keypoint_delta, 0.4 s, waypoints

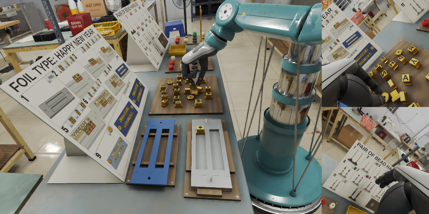R 79 60 954, 0 100 0, -92 0 38, 96, tips 15 -12 123, 21 106 124, 4 106 125. L 74 319 592, 0 100 0, 99 0 -16, 0, tips 15 -37 124, 16 -55 126, 6 -43 74. Base. Camera 379, -7 56 82, 99 13 0

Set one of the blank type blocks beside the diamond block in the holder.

R500500500 L513510518507499486493499516t500510500i499489499m500500500 B500500500
